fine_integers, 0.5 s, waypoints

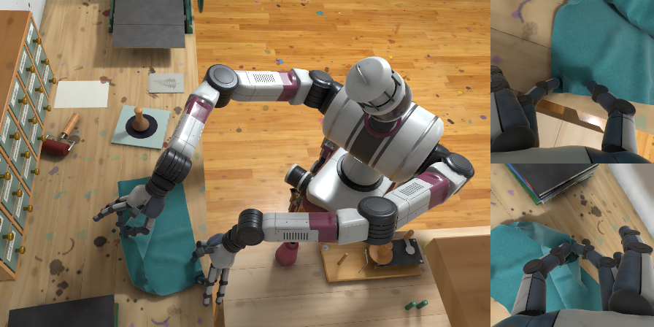R 923 -355 130, 65 -15 -74, 18 -92 34, 0, tips 0 -10 144, 23 77 146, 0 7 145, -23 77 145. L 847 -164 17, 51 -30 -81, -50 -86 0, 43, tips 0 33 145, 23 -102 130, 0 -28 146, -23 -102 129. Camera 1161 106 1189, -48 -28 -83, -62 78 10
92293,-35506,13004,26771,4227,9632,0,0,-1017,14417,2303,7724,14552,0,671,14507,-2303,7748,14535,84685,-16411,1736,27416,-7362,8936,4287,0,3254,14513,2303,-10207,12973,0,-2802,14631,-2303,-10215,12921

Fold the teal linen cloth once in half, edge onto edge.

92352,-35528,12964,26775,4228,9627,59,0,-90,14000,2303,7733,14565,0,-638,13887,-2303,7738,14542,84770,-16357,1437,27465,-7405,8912,3353,0,2744,14533,2303,-10287,12923,0,-2615,14708,-2303,-10310,12871
